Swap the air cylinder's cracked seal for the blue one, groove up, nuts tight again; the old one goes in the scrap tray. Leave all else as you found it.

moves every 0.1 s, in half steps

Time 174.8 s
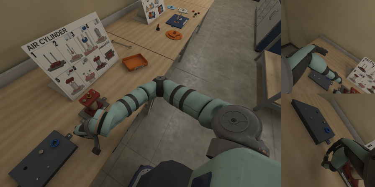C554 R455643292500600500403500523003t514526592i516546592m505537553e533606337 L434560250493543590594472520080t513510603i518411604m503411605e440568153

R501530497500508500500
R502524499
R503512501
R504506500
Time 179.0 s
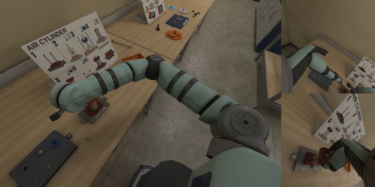C554 R452619323518598510452500588004t515526590i515549592m506536562e521577336 L434560250494543590594472520080t513510603i518411604m503411605e440568153

R504498498500494500500t502516491i503484489m500500497
R503496497500456500500m500500497
R503498497500416500500t502516491i504482489m500500497
R503498497500396500500t502516491m500500497
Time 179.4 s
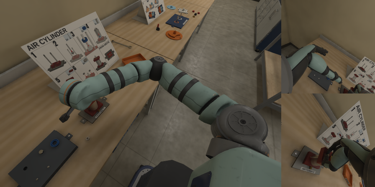C554 R452619323514598515427501568002t515528590i516549592m506536558e527583340 L434560250494543590594472520080t513510603i518411604m503411605e440568153

R503498497501392502500
R503498497501392502500m500500497
R505498496501400502500
R503498497499434503500
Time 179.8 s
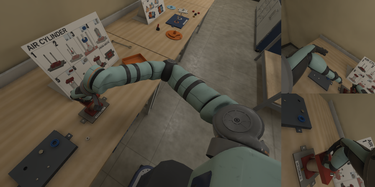C554 R452619323500598521400500496002t515528590i515549593m506536555e540590347 L434560250494543590594472520080t513510603i518411604m503411605e440568153

R503498497498472501500t501513493i503486491
R504498498500494500500t500505498i501495497
R504498498500510500500t500499500i500501500m500500501
R504500498500542500500
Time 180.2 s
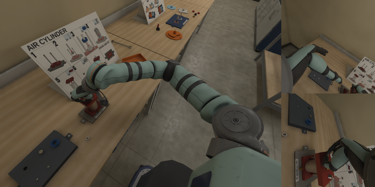C554 R452619323497598520401500487003t514528590i515549592m506536554e542590348 L434560250494543590594472520080t513510603i518411604m503411605e440568153

R502498499502572499500t501497500i500502500
R502496499502586499500t500497500i499502500
R500498500501582502500i500502500
R497496493503552501500t500499500i500502500
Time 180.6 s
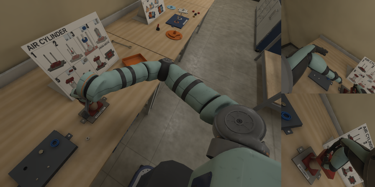C554 R452619323509598518410500543007t515525590i515552592m506536555e533586344 L434560250493543590594472520080t513510603i518411604m503411605e440568153

R497496484
R496496480t500501500i499502500m500500501
R494496481500500500500i500501499m500500503
R490496491i500500499m500500505
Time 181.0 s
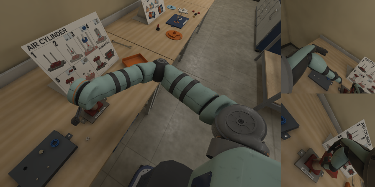C554 R451619319510598518413500550008t515525590i514554592m506536556e528585341 L434560250494543590594472520080t513510603i518411604m503411605e440568153

R491498509m500500505
R511498535i500499500
R532498553m500501502
R538496531
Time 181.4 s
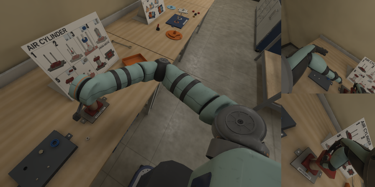C554 R452619324510598518413500550009t519524591i515553592m506536561e532585343 L434560249494543590594472520080t513510603i518411604m503411605e440568153

R531498501
R504498465
R477498449
R468498462
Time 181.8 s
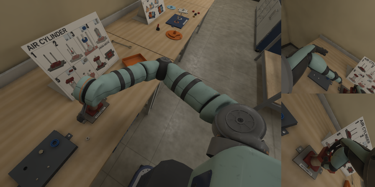C554 R453619321510598518414500550009t515525590i514556593m506537562e530585342 L434560251493543590594472520080t513510603i518411604m503411605e440568153

R473496494i501496498
R500494535i500499499
R529496555
R539498533
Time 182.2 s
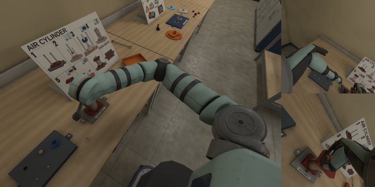C554 R451619323511598518413500550009t516524591i515553591m506537562e532585343 L434560249494543590594472520080t513510603i518411604m503411605e440568153

R531498497t498503499
R503498462i500500501
R476496447t500501500m499499501
R467498460
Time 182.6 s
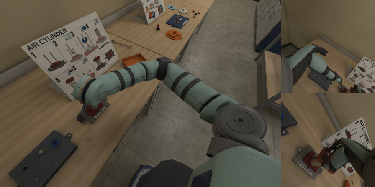C554 R453619320510598518414500550008t514526590i514557593m505537562e530584342 L434560251493543590594472520080t513510603i518411604m503411605e440568153

R474496496i501495498
R502496534i500498499
R530498557
R539498533
